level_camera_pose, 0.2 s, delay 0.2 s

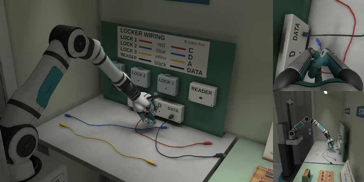R 105 717 1286, 66 75 7, -75 66 -8, 32, tips 0 19 121, -21 6 82, 16 21 147, -16 21 146, 11 13 100. Base. Camera 788, 1 41 91, 100 -1 0
R526679572566575507425566492032t500500500i500500500m500500500r500500500l500500500 B500500500

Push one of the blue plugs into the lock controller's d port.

R527680573566574507426567492037t500507488i501500510l506496494
